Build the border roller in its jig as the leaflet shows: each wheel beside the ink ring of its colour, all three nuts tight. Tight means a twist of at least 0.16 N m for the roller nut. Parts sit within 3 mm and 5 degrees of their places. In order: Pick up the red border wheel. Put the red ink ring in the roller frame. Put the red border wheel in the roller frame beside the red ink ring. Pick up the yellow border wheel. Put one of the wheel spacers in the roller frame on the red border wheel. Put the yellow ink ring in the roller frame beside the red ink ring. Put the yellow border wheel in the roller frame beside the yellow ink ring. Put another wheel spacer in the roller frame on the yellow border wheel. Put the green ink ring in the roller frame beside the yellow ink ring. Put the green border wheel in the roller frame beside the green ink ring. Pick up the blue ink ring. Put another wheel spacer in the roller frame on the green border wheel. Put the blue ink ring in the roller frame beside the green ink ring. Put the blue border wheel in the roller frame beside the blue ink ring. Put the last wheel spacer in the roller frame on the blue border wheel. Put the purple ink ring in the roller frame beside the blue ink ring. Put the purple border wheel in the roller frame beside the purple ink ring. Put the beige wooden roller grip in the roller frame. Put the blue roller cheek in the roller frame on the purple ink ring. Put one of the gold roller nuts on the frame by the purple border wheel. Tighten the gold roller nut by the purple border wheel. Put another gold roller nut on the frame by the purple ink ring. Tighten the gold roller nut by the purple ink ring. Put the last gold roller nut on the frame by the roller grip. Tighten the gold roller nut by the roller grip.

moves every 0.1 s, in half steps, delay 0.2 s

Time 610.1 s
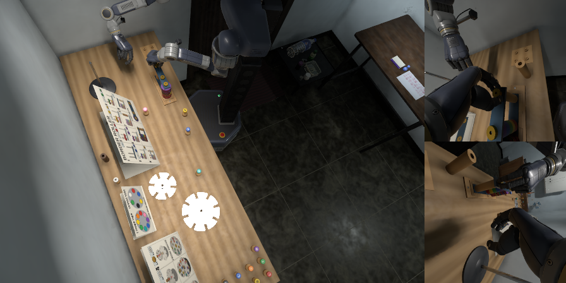C568 R418815485477586455589500455032t515523624i524570625m506571626r490540566l478539560e470755551 L465814480500600500573500432015t516469624i523439625m506437625r490459557l478459551e546798470

L501500499
hold
Lt497491497i500504499m501504499r500499500
L501500499500500500500
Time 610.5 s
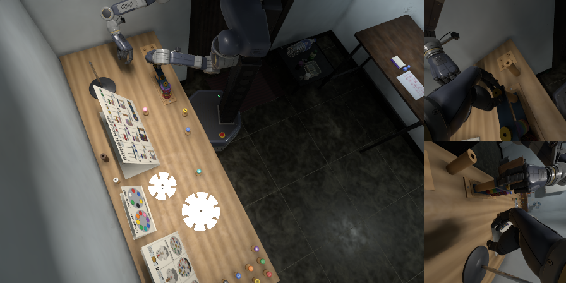C568 R418815485477586455589500455032t515523624i524570625m506571626r490540566l478539560e470755551 L465814480500600500555500416015t516469624i523439625m506437625r490458556l478458551e541796474

hold
Lt499495499i499502500m500503499
L503500497500496500500t501500500i499500500m499500500r500501500
L504498499500484500500t501501500i500498500m499499500
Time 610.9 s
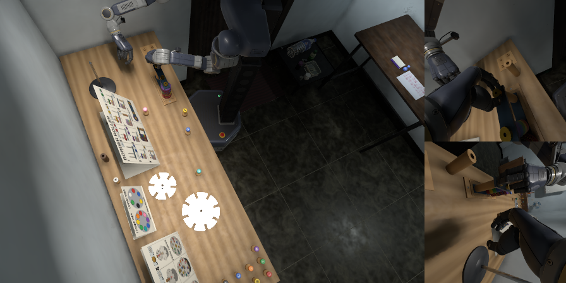C568 R418815485477586455589500455032t515523624i524570625m506571626r490540566l478539560e470755551 L465814480500600500555500416016t514469624i524440625m507436625r490457556l478458551e541796474

L503492500500464500500t501502500i500497500m499498500
L501488499500438500500t500503500i500496500m500497500
L503486500500412500500t500506500i500493500m500495500r500501502l500501501e570482525
L503488500500398500500t500505500r500503503l501503503
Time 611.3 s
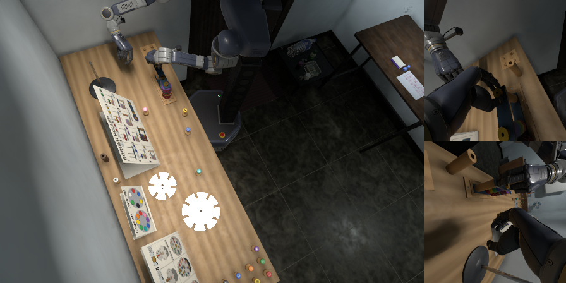C568 R418815485477586455589500455032t515523624i524570625m506571626r490540566l478539560e470755551 L465813480501600500571500430021t515472624i524436626m506435626r490458556l478458551e549796474

L503494500500394500500t500503500r500501506l500502504
L503498500497392500500l501502504
L503500503497392500500m501500500r500500504l501501505e527436565
L501500504497392500500r500500502l501500504
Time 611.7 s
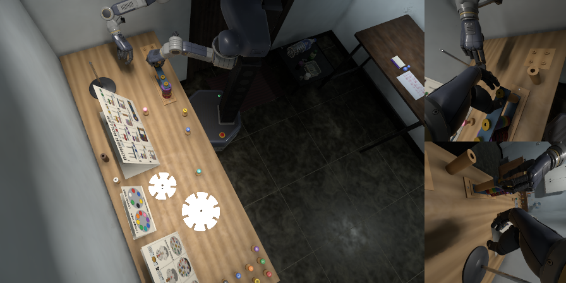C568 R418815485477586455589500455032t515523624i524570625m506571626r490540566l478539560e470755551 L465811480501600501599499490031t515476624i524430626m506430626r490460559l478460553e561790482

L499498501497392500500r500500502e468450554
L499496501499394499500r500500502l500500502e439474537
L499498499500392500500r500500502
L500502497497392500500r500500502
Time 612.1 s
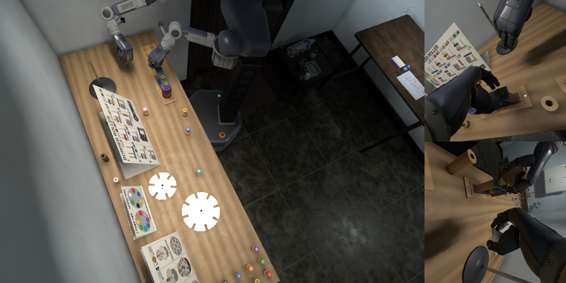C568 R418815485477586455589500455032t515523624i524570625m506571626r490540566l478539560e470755551 L465811481501600501568499574032t515477624i524430626m507430626r490460564l479461558e558776497

L501506499499392499500
L501508499500402500500
L500510497500420500500
L500508497500446500500
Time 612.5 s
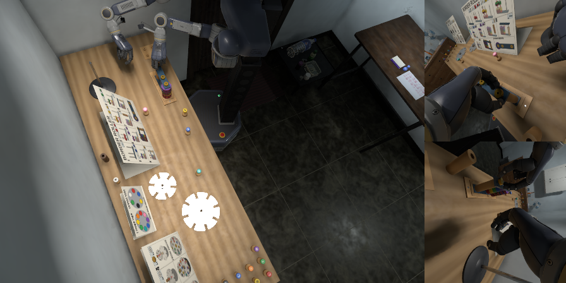C568 R418815485477586455589500455032t515523624i524570625m506571626r490540566l478539560e470755551 L465812481500600500492500600032t515477624i524430626m507430626r490460566l479461560e539765504

hold
L504500499501496499500
hold
L501500499501500501500
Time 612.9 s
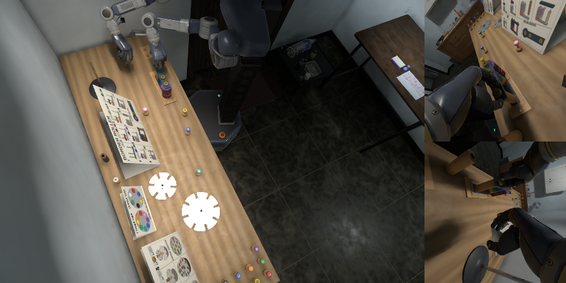C568 R418815485477586455589500455032t515523624i524570625m506571626r490540566l478539560e470755551 L464814480500600500461500592032t515477624i524430626m507430626r490460566l479461560e532762505

hold
hold
hold
L504498499500502500500t500496500i500506500m500505500
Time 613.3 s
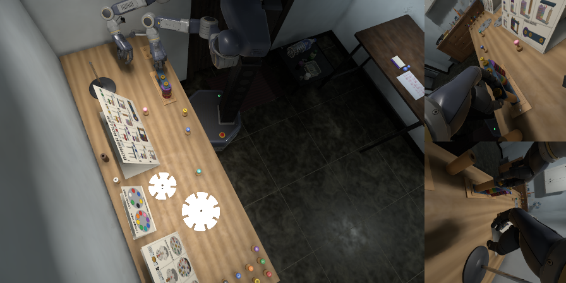C568 R418815485477586455589500455032t515523624i524570625m506571626r490540566l478539560e470755551 L464814481500600500460500592032t515477624i524430626m507430626r490460566l479461560e532762505

L504498499500504500500t500495500i500507500m500506500
L501498499500506500500t500495500i500507500m500506500
L501498499500506500500t500495500i500507500m500506500
L501500499500506500500t500496500i500507499m500501499
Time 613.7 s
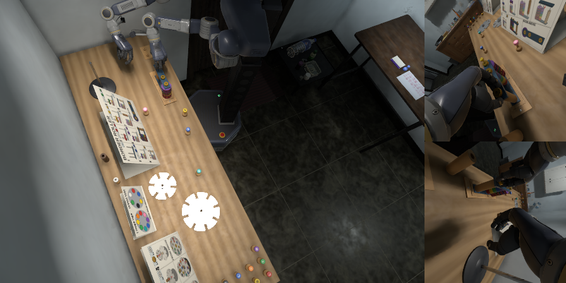C568 R418815485477586455589500455032t515523624i524570625m506571626r490540566l478539560e470755551 L464814481500600500463500593022t515472624i524436626m507435626r490460566l479461560e533763505

L501500499500508500500t500496500i499502499
L501498499500526500500t500495498i499504498m499504498r500500499
L503500500501548501500t501491497i498507498m499507498r500500497l500499498
L504500499501574501500t501490497l501500497e567544481
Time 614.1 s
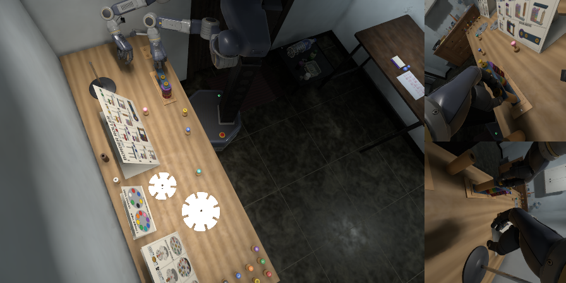C568 R418815485477586455589500455032t515523624i524570625m506571626r490540566l478539560e470755551 L464814480501600500473500596019t515470625i524437626m506436625r490460566l479461560e536764505

L504500499500596500500t500490497i499508498r500500497l501499497
L504500499500604500500t500488497m500506498r500500497l501499497
L504500499500606500500t499487496i499509497m500506498r500500497
L503500497501606501500t499486496i498509497m500507498r500500497l500500498e563552445
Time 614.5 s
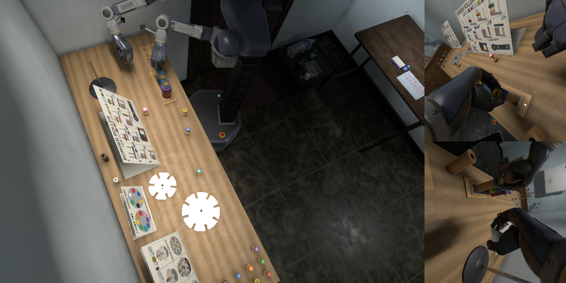C568 R418815485477586455589500455032t515523624i524570625m506571626r490540566l478539560e470755551 L465814480501600501539499592017t516470624i524438626m506438625r490460562l479460556e553775499

L503500497501606501500r500500497l500500498
L503500497500606500500l500500498e524554437
L502500496500606500500r500499497l500499498
L502500496501606501500e474558431
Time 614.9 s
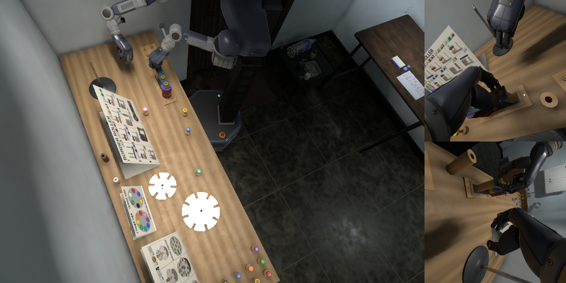C568 R418815485477586455589500455032t515523624i524570625m506571626r490540566l478539560e470755551 L465814481501600500594499534016t516470624i524439626m506438625r490460559l479460553e564786486

L502500496501606501500
L502500496501606501500m500506498r500499499l500499499
L502500496503604500500
L502500496501588499500
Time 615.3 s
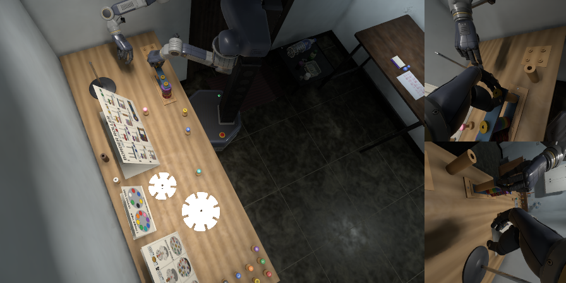C568 R418815485477586455589500455032t515523624i524570625m506571626r490540566l478539560e470755551 L465814480500600499589500455016t516470624i524439626m506438625r490459557l478459552e555797472

L502500496501568499500t498486496r499498499e435486524
L503498497503538500500
hold
L503500497500502500500
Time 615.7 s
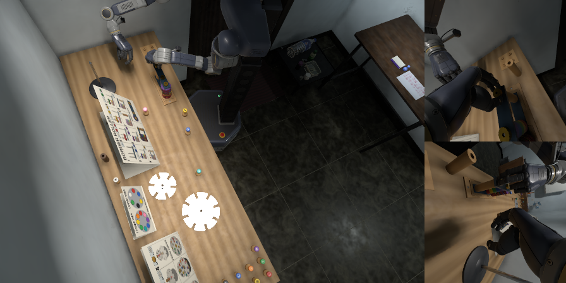C568 R418815485477586455589500455032t515523624i524570625m506571626r490540566l478539560e470755551 L465814480500600500556500417016t515470624i524439626m506438626r490457556l478458551e542796474

hold
Lt500490497i499506498m500505498
L503498497501498499500t500497499i500502499m500502499
L503498497500492500500t500501500i500499500m500499500
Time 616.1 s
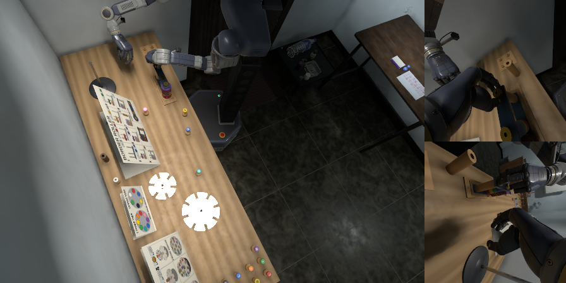C568 R418815485477586455589500455032t515523624i524570625m506571626r490540566l478539560e470755551 L465814480500600500555500416016t515470624i524439626m506438626r490457556l478458551e542796473

L501494499500474500500t500502500i500498500m500498500
L501490499500452500500t500503500i499497500m500497500e538496514
L503488500500424500500t500504500i499497500m500496500
L504488502499402499500t500506500i499494500m500494500r500502504l501502503
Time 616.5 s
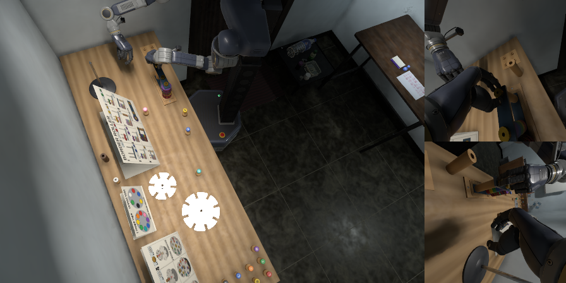C568 R418815485477586455589500455032t515523624i524570625m506571626r490540566l478539560e470755551 L464813480500600500571500429021t515472624i525436626m506436626r490457556l478458551e547796475

L504490502500394500500t500503500r500501503l500501503
L503496503499394501500r500502507l501502505
L501500501497394500500r500500504l500501503
L501500501499392499500e510438564
